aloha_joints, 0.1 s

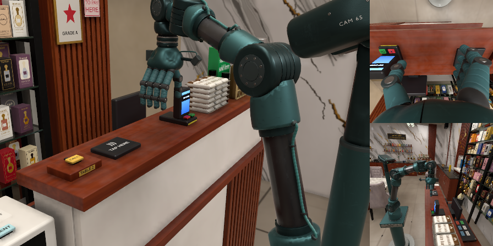R joints 19 12 66 2 102 -111, 471 -154 126, 0 1 -100, 0 100 1, 113, tips 0 -67 144, 35 65 147, 12 64 147, -12 64 147, -35 64 147. Camera -76 679 386, 47 -82 -32, -86 -51 3
[0.327, 0.211, 1.156, 0.041, 1.774, -1.939, 0.90, 0.000, -0.067, 0.144, 0.035, 0.065, 0.147, 0.012, 0.064, 0.147, -0.012, 0.064, 0.147, -0.035, 0.064, 0.147]

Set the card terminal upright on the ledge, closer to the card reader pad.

[0.442, 0.256, 1.094, 0.005, 1.790, -2.017, 0.90, 0.000, -0.067, 0.144, 0.035, 0.065, 0.147, 0.012, 0.065, 0.147, -0.012, 0.065, 0.147, -0.035, 0.064, 0.147]
